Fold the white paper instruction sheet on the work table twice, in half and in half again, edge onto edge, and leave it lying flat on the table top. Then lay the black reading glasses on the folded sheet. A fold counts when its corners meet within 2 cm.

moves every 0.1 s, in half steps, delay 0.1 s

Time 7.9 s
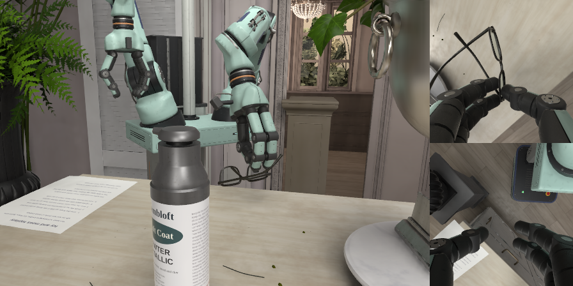C512 R435517515500600500587500550040t500468676i515530678m485530678e411415594 L531551434517592464460540582000t500511676i515489677m485488677e541466543

L608510495500472498500
L608512495500472498500
L604512496500472500500
L600512497500474500500
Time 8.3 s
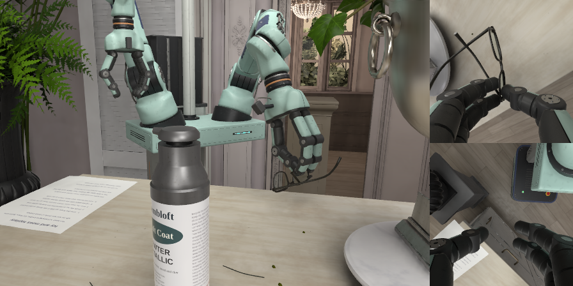C512 R435517515500600500587500550040t500468676i515530678m485530678e411415594 L554553434525592468444540572000t500511676i515489677m485488677e547471542

L580516496500480498500
L555522497498488498500
L531528499498494500500
L516528501
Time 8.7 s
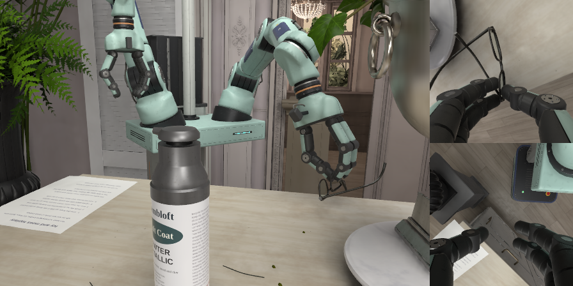C512 R435517515500600500587500550040t500468676i515530678m485530678e411415594 L569557433529591472435540564000t500511676i515489677m485488677e551476540

L508530499
L506530499500500498500
L504518501
hold
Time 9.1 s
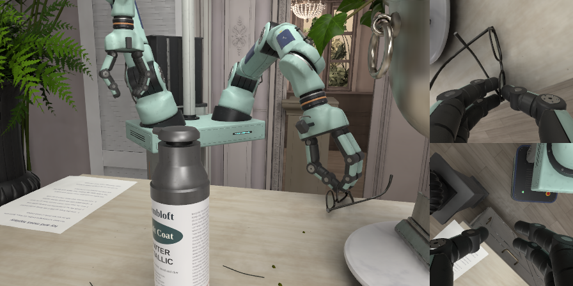C512 R436517515500600500587500550040t500468676i515530678m485530678e411415594 L571563433529591472435541564000t500510676i515489677m485488677e552479539

hold
L500502500
Li500502500
Lt500499500i500501500m500501500
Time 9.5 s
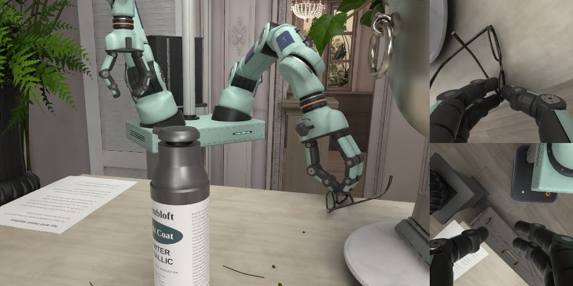C512 R436517515500600500587500550040t500468676i515530678m485530678e411415594 L571563433529591471435541564000t500510676i515489677m485488677e552478539

Lt500501500i500499500m500499500
hold
Lt500501500i500499500m500499500
Lt500502500i500499500m500499500
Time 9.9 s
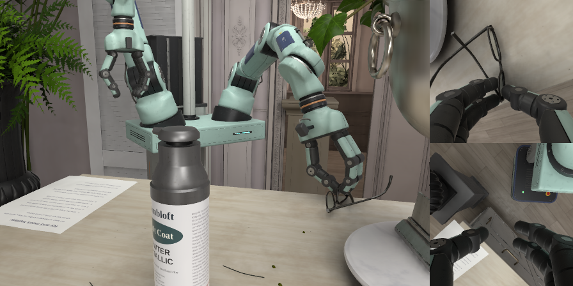C512 R436517515500600500587500550040t500468676i515530678m485530678e411415594 L571564433529591472435541564002t500512676i515487677m485487678e552479539

Lt500504500i500497500m500497500
Lt500509500i500493500m500493500
Lt500511500i500489500m500490500
Lt500510500i500490500
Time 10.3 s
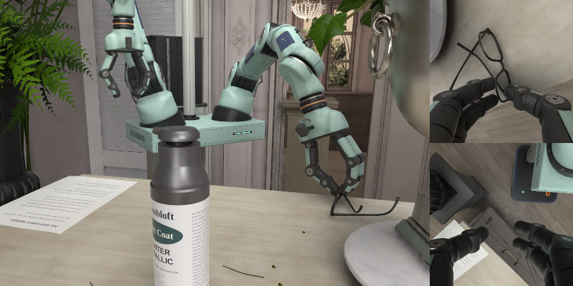C512 R436517515500600500587500550040t500468676i515530678m485530678e411415594 L571564433529591472435541564017t500520676i515481677m485481678e552479539

Lt500506501i500494501
Li500498501
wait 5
R500502498500502500500
R501502496498504500500
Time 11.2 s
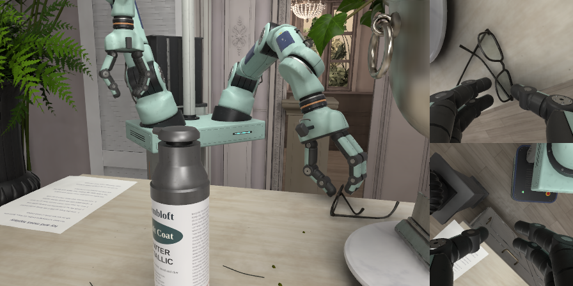C512 R436517515500600500587500550040t500468676i515530678m485530678e411415594 L571564433529591471435541564028t500526677i515475678m485476678e552479539

R501502494498504500500
R499504492498506500500
R500506490498506500500
R500506490498508500500
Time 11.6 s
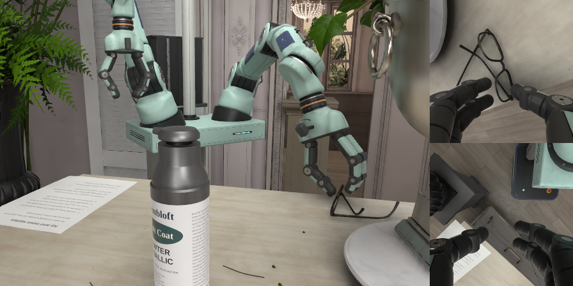C512 R435518513500600498589501546040t500468676i515530678m485530678e411415593 L571564433529591472435541564028t500526677i515475678m485476678e552479539

R502506490496508499500e495502493
R502506488496510499500e493502493
R501508484496510499500e496500489
R501508482496512499500e498498488
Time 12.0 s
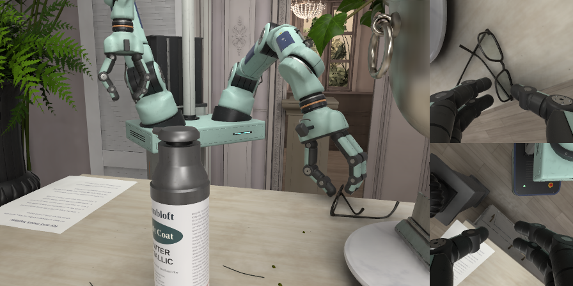C512 R436520510500600496592501539040t500468676i515530678m485530678e410415591 L571564433529591471435541564028t500526677i515475678m485476678e552479539

R501508482494512499500e498498490
R501510482494514499500e498500490
R501512482494514497500
R503512480494516497500
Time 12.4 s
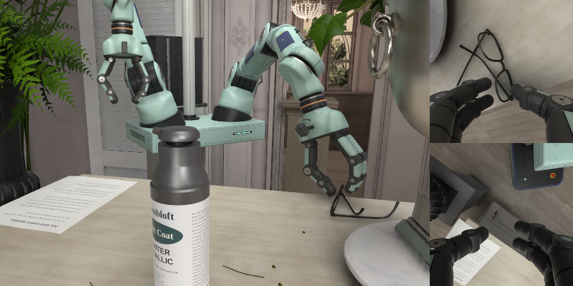C512 R436522506501600493595501531040t500468676i515530678m485530678e410415588 L571564433529591471435541564028t500526677i515475678m485476678e552479539

R503510478494516497500
R504512476494518497500e497498481
R504512474492518497500e493500481
R506514475493518495500e495500483
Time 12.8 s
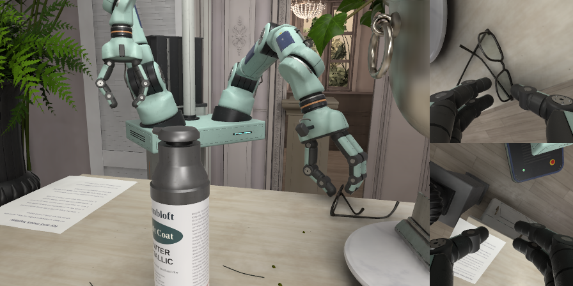C512 R437524500502599488599500516040t500468676i515530678m485530678e410415584 L571564433529591471435541564028t500526677i515475678m485476678e552479539

R506514475493520495500e499500482
R506514475493522495500e499500482
R506514473493522495500e499500482
R508516473493522493500e499500480
